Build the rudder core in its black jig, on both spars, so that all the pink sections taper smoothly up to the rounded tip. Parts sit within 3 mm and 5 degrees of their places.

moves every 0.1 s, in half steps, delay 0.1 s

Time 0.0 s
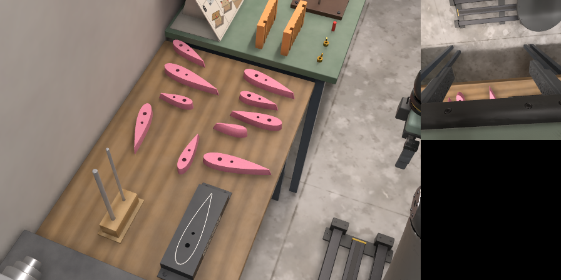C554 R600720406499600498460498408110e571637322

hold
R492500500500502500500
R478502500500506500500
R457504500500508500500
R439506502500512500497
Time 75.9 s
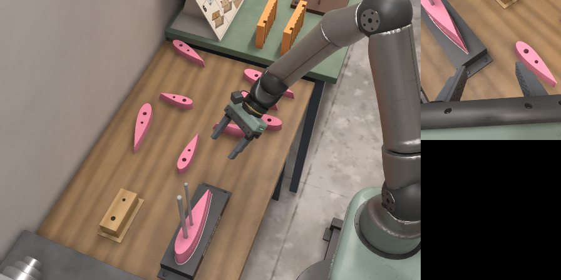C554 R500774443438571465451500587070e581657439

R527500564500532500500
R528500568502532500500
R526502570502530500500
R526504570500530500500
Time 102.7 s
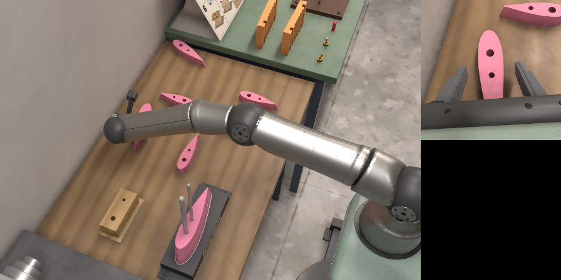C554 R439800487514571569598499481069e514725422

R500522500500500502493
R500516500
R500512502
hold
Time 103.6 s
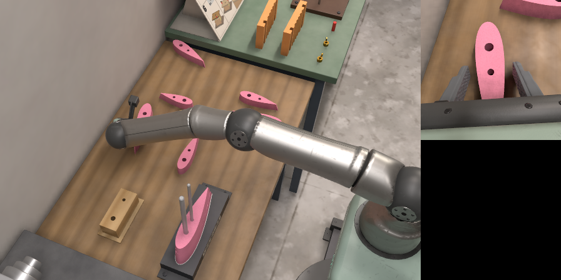C554 R439804487514571570598500481050e514727422

R500500500500500500460
R500500500500500498490
R500500500500500498490
R500500498500500500490
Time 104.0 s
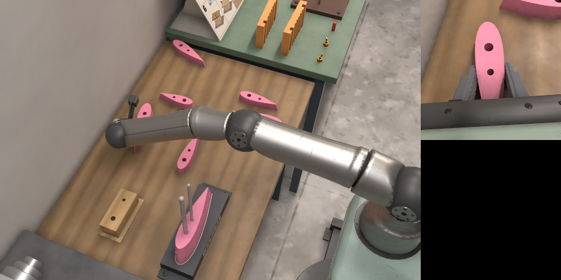C554 R439804487514571569598499481038e514728422

hold
hold
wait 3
R502486500
R502472500
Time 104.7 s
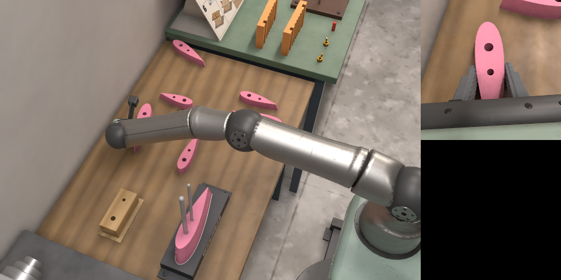C554 R439803487514571569598499481038e514726422

R504458499500502500500
R505452497500504500500e508464511
R509444494498506500500
R513442493498508500500
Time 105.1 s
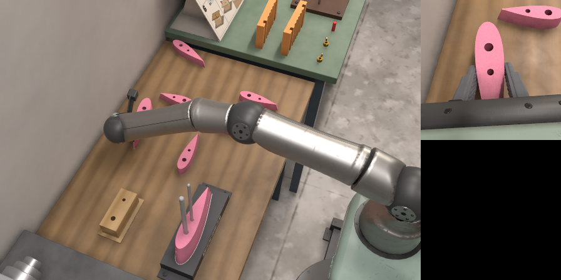C554 R440793486515571569598500479038e516718424

R524436487494518501500
R537430480490526502500
R544436477488530502500
R546444475489534504500
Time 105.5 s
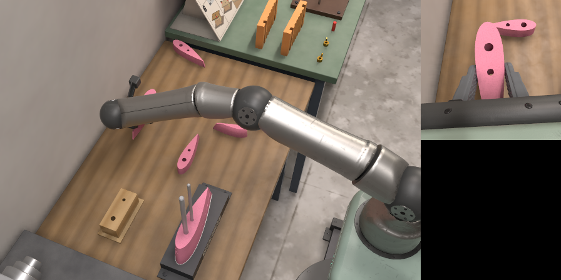C554 R446779483524574562594500465038e519706425

R544452475489536504500
R542456473489534504500
R542460473489534504500
R544462473489536506500
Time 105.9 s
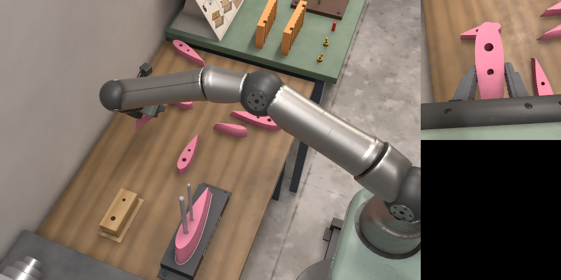C554 R456769477535580548582499442038e523697427

R541466471491536506500
R537466472493536505500
R538468474493536505500
R538468474495536505500e525474513
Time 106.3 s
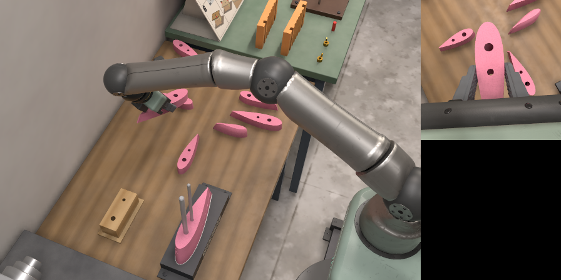C554 R466761471542585533563499422038e528689429

R538468474496538503500
R534466475498538502500
R532466475498536500500
R532468475500536500500
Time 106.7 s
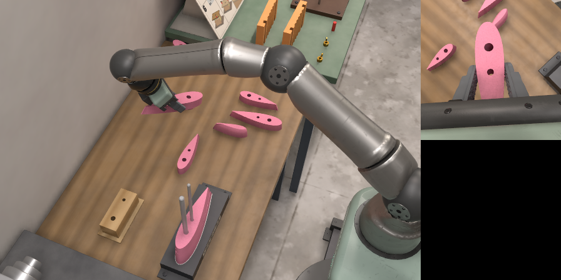C554 R474753465547587519539499408038e533683430

R532468475500536500500
R530468476500536498500
R528470476500536498500
R528472474500536498500
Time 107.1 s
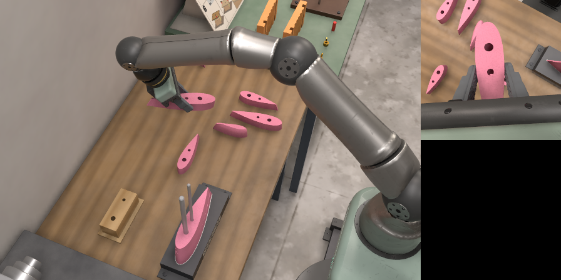C554 R481746459550586505512499401038e537678430

R528470476498536500500
R526472477498536500500
R526474477500536498500
R524474477500536498500
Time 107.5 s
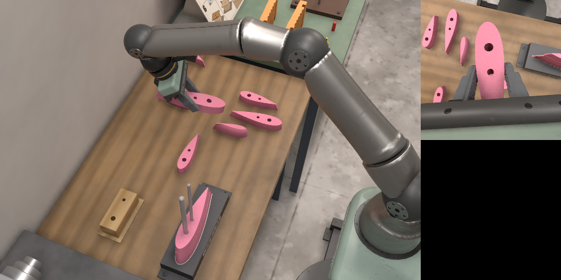C554 R488740453550586491484499401038e542672430

R522476477500536498500
R522476475500536498500
R522480475498536498500e531476504
R520482478498536500500
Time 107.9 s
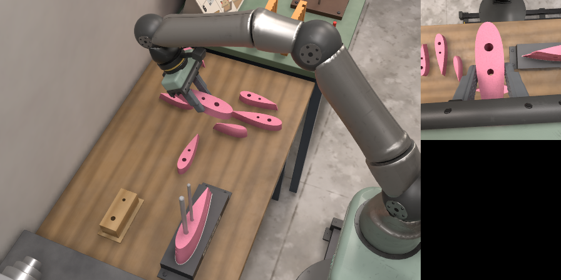C554 R493735447546586477457499410038e548667430

R516482478500538500500
R511484475500536498500
R509488476498536498500
R508490478498536498500
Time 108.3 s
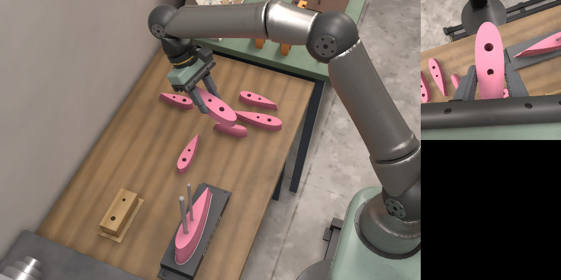C554 R496731441538585465433499425038e554661428

R506488476498536498500
R501490475498536498500
R503492475496536499500
R502490471495536497500
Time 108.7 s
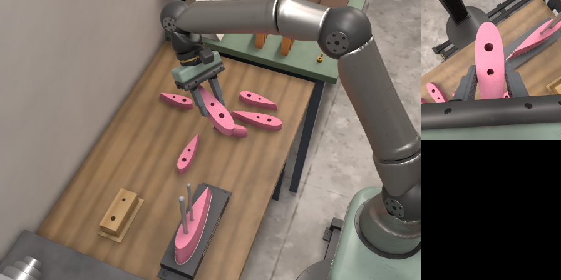C554 R497729436529584455417499444038e557658427

R500490469493534497500
R498490468493534497500
R498492468491536498500
R497492466489536498500
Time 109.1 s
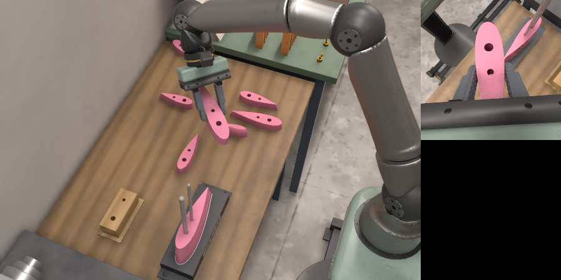C554 R497727429517581445405499469038e562654424

R495492466489534498500
R493492465489534498500
R491492465490534500500
R491494465488534500500
